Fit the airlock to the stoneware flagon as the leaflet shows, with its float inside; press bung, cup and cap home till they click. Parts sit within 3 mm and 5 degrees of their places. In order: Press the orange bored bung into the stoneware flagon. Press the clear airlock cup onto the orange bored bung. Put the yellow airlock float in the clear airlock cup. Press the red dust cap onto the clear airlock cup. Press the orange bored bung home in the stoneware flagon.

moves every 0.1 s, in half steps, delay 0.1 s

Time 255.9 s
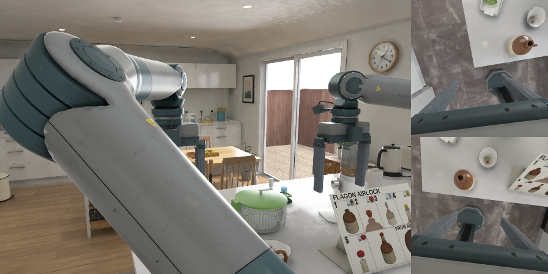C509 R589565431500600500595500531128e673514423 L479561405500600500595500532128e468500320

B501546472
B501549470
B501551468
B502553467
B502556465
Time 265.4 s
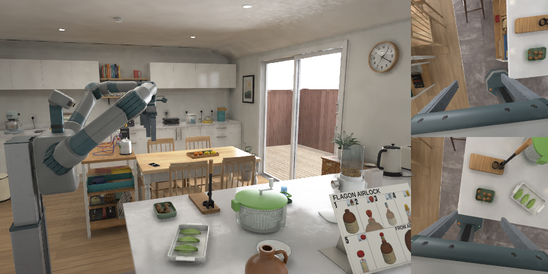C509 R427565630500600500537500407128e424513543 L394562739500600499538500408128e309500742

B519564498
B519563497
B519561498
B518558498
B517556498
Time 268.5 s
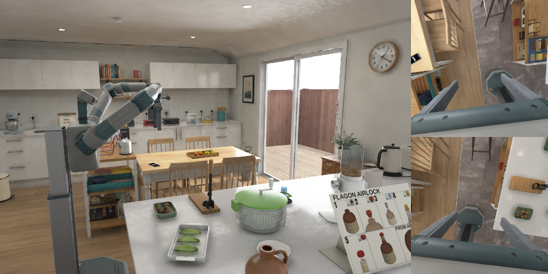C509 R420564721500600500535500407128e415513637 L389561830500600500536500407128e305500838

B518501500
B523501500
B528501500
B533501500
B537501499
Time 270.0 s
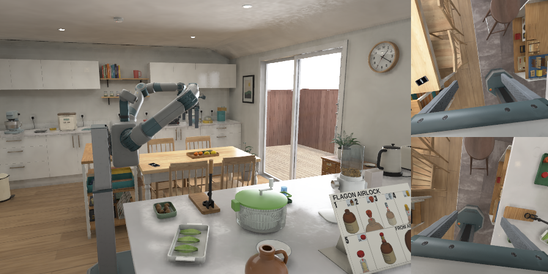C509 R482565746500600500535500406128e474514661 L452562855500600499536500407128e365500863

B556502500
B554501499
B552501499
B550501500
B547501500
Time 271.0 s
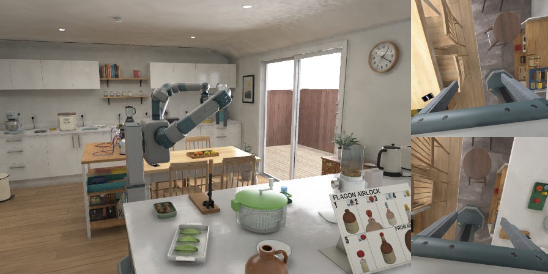C509 R531565765500600500535500406128e523513681 L502562874499600499536500407128e415500883

B522501500
B517500500
B512500500
B506500500
hold
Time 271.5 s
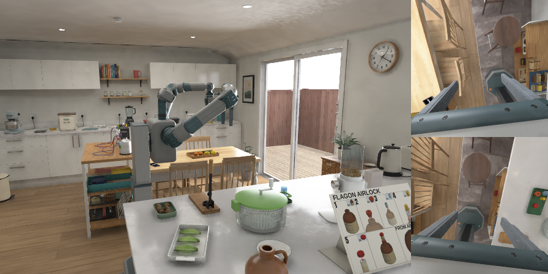C509 R540565769500600500535500406128e534513685 L511562878499600500536500407128e425500887

hold
hold
R501492498e505496504 L501490498e511494500
R503478499e503480503 L503478499e509478499
R501458498e502462505 L501458498e507462498
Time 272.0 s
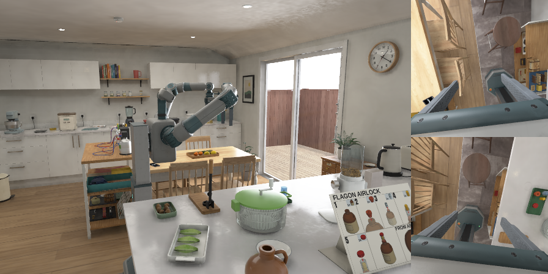C509 R540564768500600500535500406128e534513685 L510561878500600500536500407128e426500887

R497442497e500452504 L497442497e506452496
R495436496e500450504 L495436496e506448496
R494442498e502450505 L495442496e508450497
R498448499e502452505 L497446497e509452499
R500450500e502454505 L498450499e509452499
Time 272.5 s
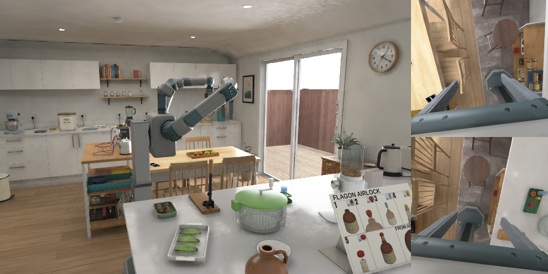C509 R540552768500600500535500406128e534503685 L510548878500600500536500407128e426489887

R501450498e503454503 L500450500e509452499
R497450497e503454503 L499452497e506452500
R497454497e504454501 L497454497e507454503
R497466497e506460500 L495464496e507458505
R497482497
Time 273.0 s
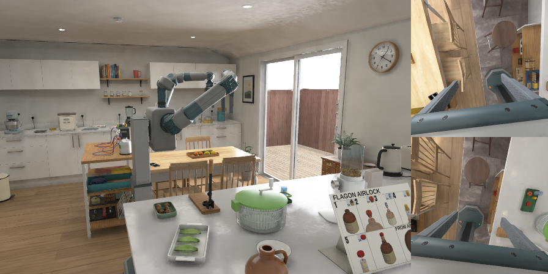C509 R540541769500600500535500406128e534492686 L511538878500600500536500407128e426478887

hold
R499498497
hold
L499496497
hold
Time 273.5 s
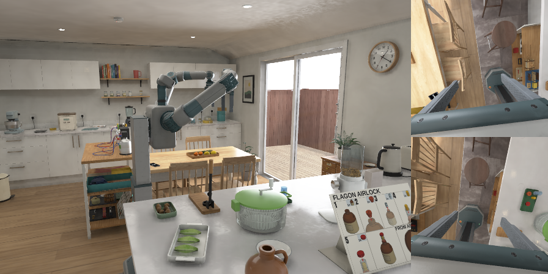C509 R540540769500600500535500406128e534489685 L511537878499600500535500407128e426475887

R501502492500500500460
R514518473500502500460
R531538452500504500460
R546556428500510500471
R558568413500514500500e510552423
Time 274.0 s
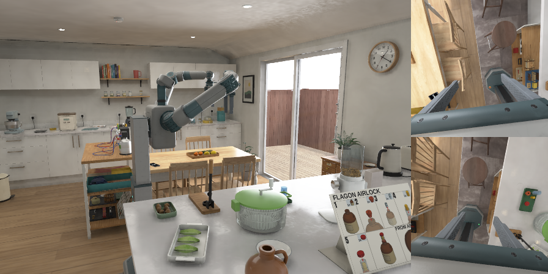C509 R544544764500600500533500406068e535491682 L510537878500600499536500407128e426475887

R562574404500518500500e506554417
R560574403500522500500e503556418
R559574405500524500500e500558421
R559576407500524500500e498558426
R561576407501526498500
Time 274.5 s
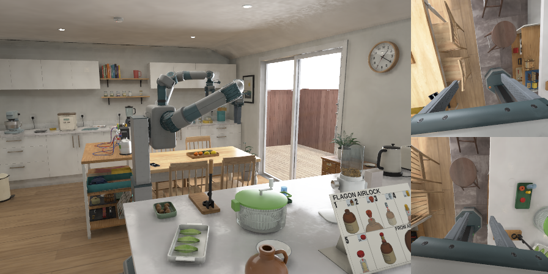C509 R558561743499600500518500402061e536503663 L511537878500600500536500407128e426475887

R562576408499528497500
R562578408498528499500
R562578410498528499500
R560578409500528500500e487550450
R557578410501530498500e485546454
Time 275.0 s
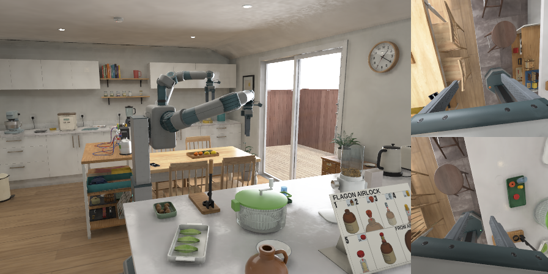C509 R572579723499600500497500400061e535517648 L511537878500600500536500407128e426475887

R557578410499530497500e488544459
R557580412499530497500e491546467
R558582413499528497500e493544472
R558584413500528500500e494544476
R560584416500528500500
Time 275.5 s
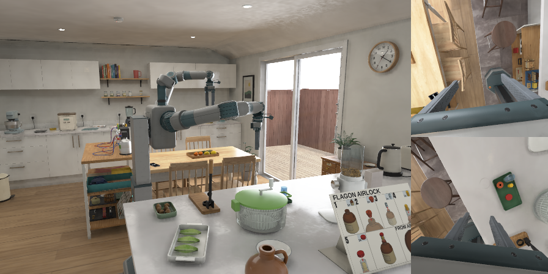C509 R586598703499600500474500403061e531527638 L511536878500600500535500407128e426475887

R559586417499526497500
R556588419499526497500
R556590419499524497500
R554592420499522497500
R550594425499520497500
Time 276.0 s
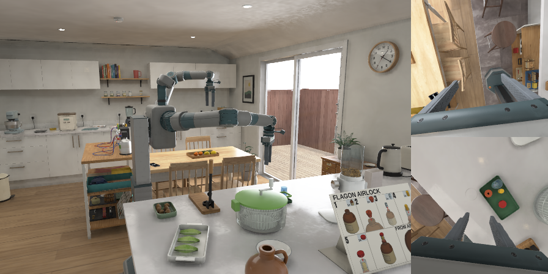C509 R600618684499600500455500411061e531537635 L511537878500600500536500407128e426475887

R546598430499516497500e517538517
R540598438499512497500
R531586456
R518568475
R508540490
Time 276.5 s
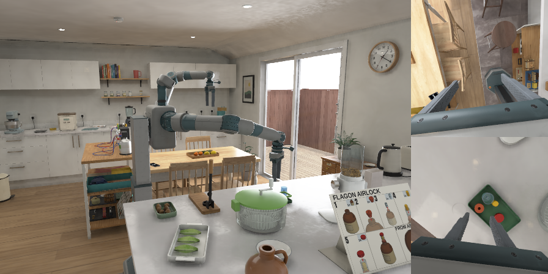C509 R609640670499600500446499416061e534546637 L511537877500600500536500407128e426475887

hold
hold
hold
hold
hold
hold
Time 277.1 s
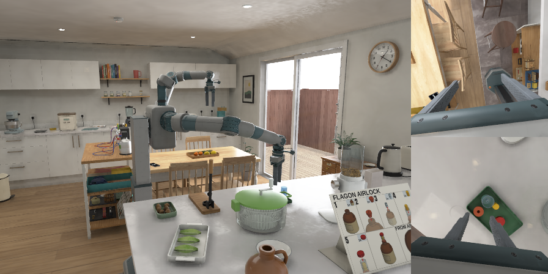C509 R610644669500600500446500416061e535549638 L511536878500600500536500407128e426475887

R497496503
R495494502
hold
hold
hold
R497500501
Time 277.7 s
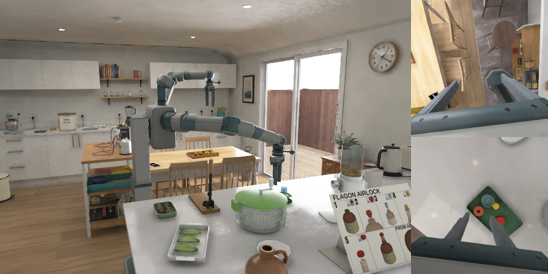C509 R610643669500600500446500416061e535549638 L511536878500600500536500407128e426475887

R499520502
R499544504
R499568504
R500576504
R500568504
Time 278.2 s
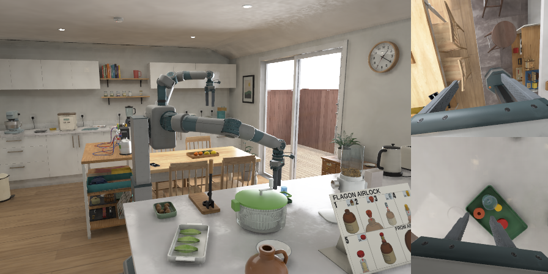C509 R610652669500600500446500416061e536552640 L511537878500600500536500407128e426475887

R499552504
R497528501
hold
R497498501
hold
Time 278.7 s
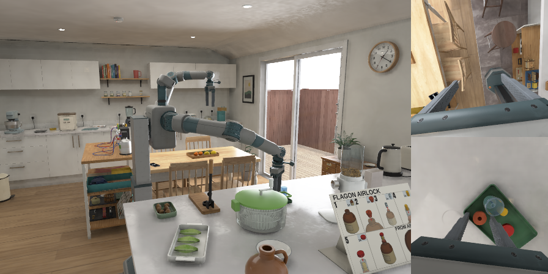C509 R611661670500600500446500416061e538557643 L511536877500600500535500407128e426475887

R497498501500500500469
hold
hold
hold
R497484501
R497462501e502480501
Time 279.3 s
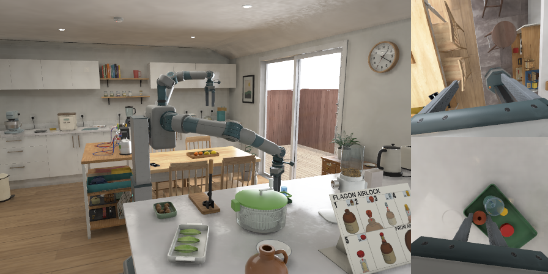C509 R611661670500600500446500416039e538558643 L511536878500600500535500407128e426475887

R497434503
R491412507
R481400516500502500500
R474386524
R468382533
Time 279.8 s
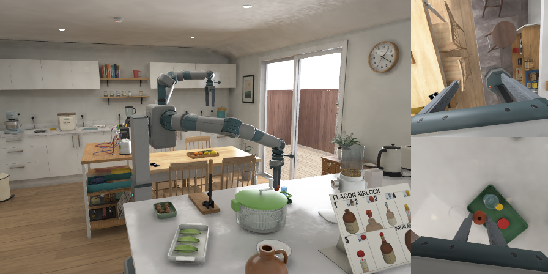C509 R610648671500600500446500416039e535550639 L511537878500600500536500407128e426474888

R464382538501502503500e484448485
R459384540
R457384541
R457384541499502502500
R457384541
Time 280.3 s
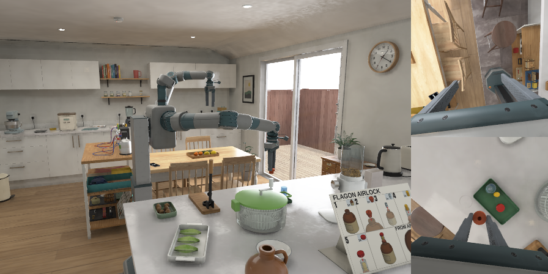C509 R602622679500600500445500417039e531539634 L511537878499600500536500407128e426475887

R460392538
R466410532e496464505
R476438523e499472508
R487468512
hold
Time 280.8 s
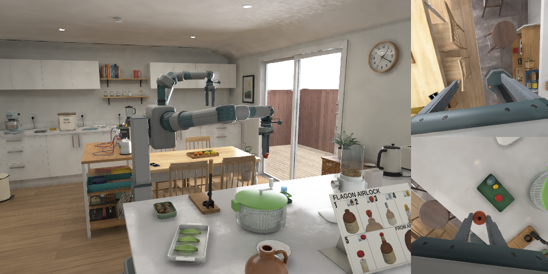C509 R595600687500600500444500417039e528531633 L511537878500600500536500407128e426475887

hold
hold
hold
B499500500
B493500500
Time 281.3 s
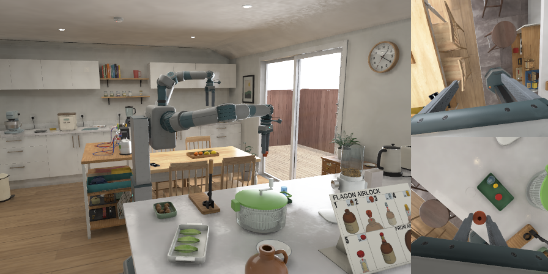C509 R594599687499600500444500417039e528530633 L511536877500600500535500407128e426475887

B485500500
R492494499 B477500501
B470500501
B462499501
B456499501
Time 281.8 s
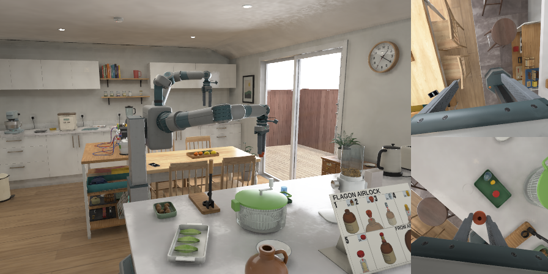C509 R586599684499600500444500417039e519530629 L502537875499600500536500407128e416475884

B450500501
B445500501
B440499501
B436499501
B433499501
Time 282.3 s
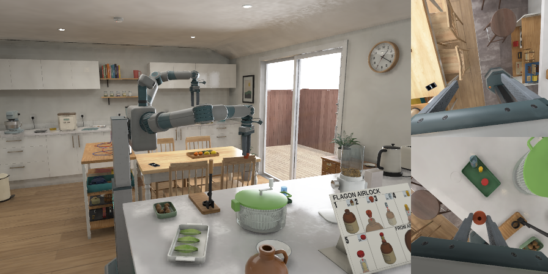C509 R560599675499600500445500417039e493530620 L475537865499600500536500407128e390475874

B431499501
B430500502
B429500502
B430499501
B431499501
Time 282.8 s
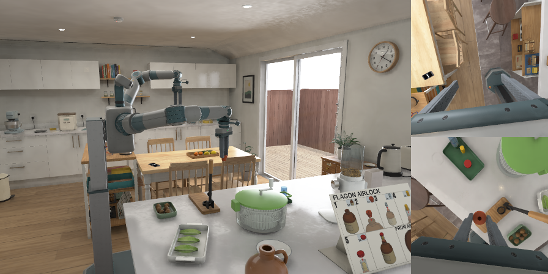C509 R524599662499600500445500416039e459530607 L439536851500600500537500407128e354475860

B433499502
B437499502
B441500501
B445500501
B451499501
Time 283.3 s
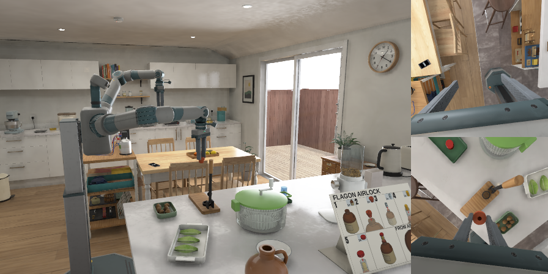C509 R491599649500600500446500416039e426530594 L404536838500600500537500407128e320475847

B457499501
B463500500
B470500500
B478500501
B486500501
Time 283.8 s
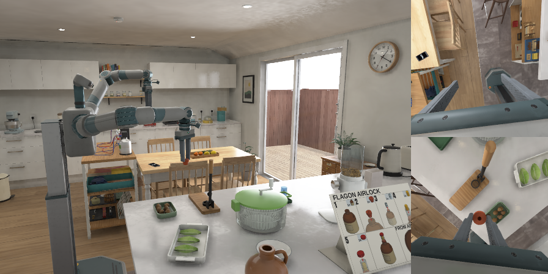C509 R470599641500600500446500416039e406530586 L383536830500600500537500407128e299475838

hold
B499498500
B499493500
B498487500
B498482500
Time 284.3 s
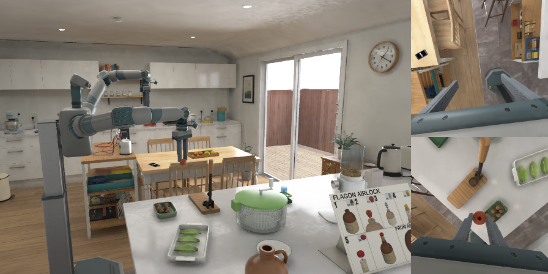C509 R468599640499600500446499416039e403530584 L381537829499600499537500407128e296475836

B497476500
B497471500
B496466501
B496461501
B495456501
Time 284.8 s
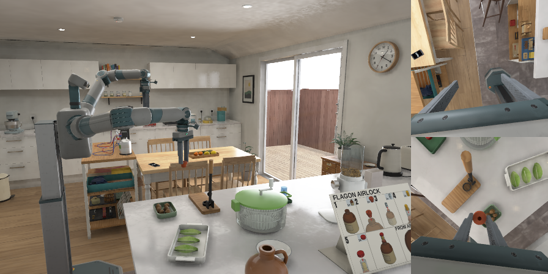C509 R471599626500600500446500416039e406530570 L383536815500600500537500407128e299475822

B494452501
B494449501
B494445501
B493441500
B492438501
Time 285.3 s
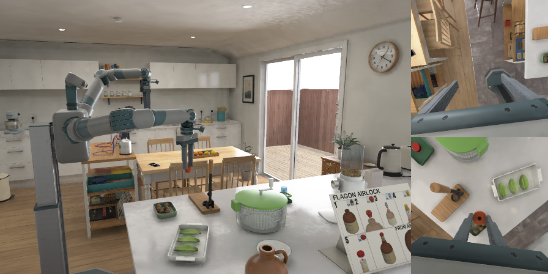C509 R478599601500600500446500416039e414530544 L390536789500600500538500407128e305475796

B493436501
B493434501
B492432501
B491430501
B492430501
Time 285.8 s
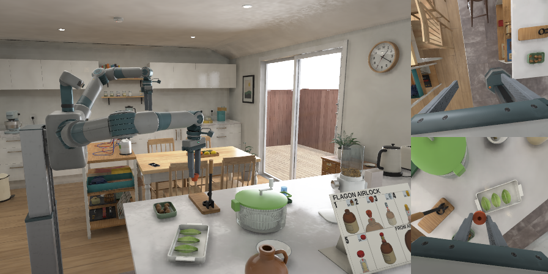C509 R488599567499600500447500415039e424530510 L399537755500600500538500408128e314475761

B492430501
B492430501
B492431501
B492432501
B492433501
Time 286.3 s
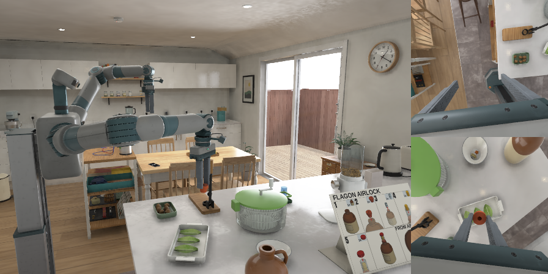C509 R499599530499600500447500415039e435530473 L409536717500600500539500408128e324475724

B492435501
B493438501
B493441501
B493444501
B494447501
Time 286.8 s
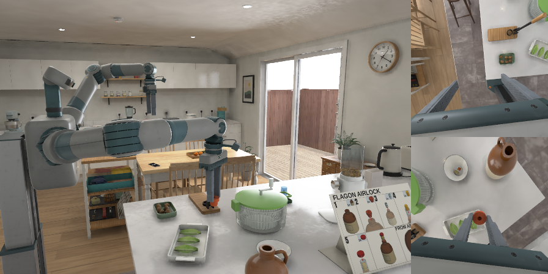C509 R508599496499600500447500415039e445530440 L418536683500600500539500408128e333475690

B495451501
B495456500
B495461500
B496465501
B496470501
